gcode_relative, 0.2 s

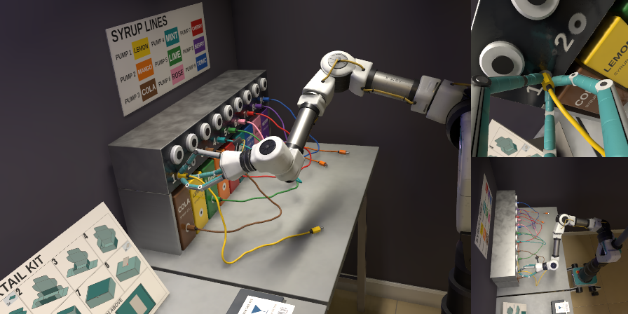R 777 108 1116, 95 3 -30, -30 -1 -95, 9, tips 0 -16 196, 6 5 197, -7 5 197. Base. Camera 129 1101 1681, 40 -82 -41, -91 -39 -10

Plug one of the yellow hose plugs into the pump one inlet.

G91 G1 X-5.7 Y2.1 Z0.1 A0.0 B0.0 C0.0 S45.2
